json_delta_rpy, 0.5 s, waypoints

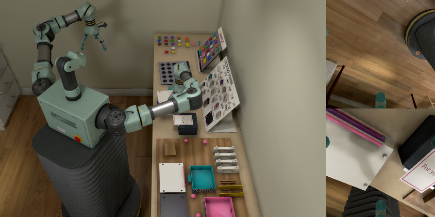R 542 -291 136, 1 1 -100, -81 -59 -1, 142, tips 0 -79 146, 68 40 146, -69 40 146. L 561 329 308, 0 0 -100, 0 -100 0, 142, tips 0 82 147, 71 -41 147, -71 -41 147. Base. Camera -588 -769 1391, 60 31 -74, 48 -88 2

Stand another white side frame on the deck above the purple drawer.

{"right": {"position": {"x": -52.6, "y": -131.1, "z": -5.8}, "rotation": {"roll": 0.7, "pitch": -1.0, "yaw": -1.9}, "grip": 0.75, "thumb": {"thumb_x": 0.0, "thumb_y": 13.2, "thumb_z": 0.2}, "index": {"index_x": -18.6, "index_y": -10.8, "index_z": 0.1}, "middle": {"middle_x": 20.1, "middle_y": -11.7, "middle_z": 0.2}}, "left": {"position": {"x": -0.1, "y": -0.5, "z": 0.2}, "rotation": {"roll": 0.1, "pitch": 0.0, "yaw": 0.0}}, "base": {"forward": 0.0, "left": 0.1, "turn_left": 0.0}}
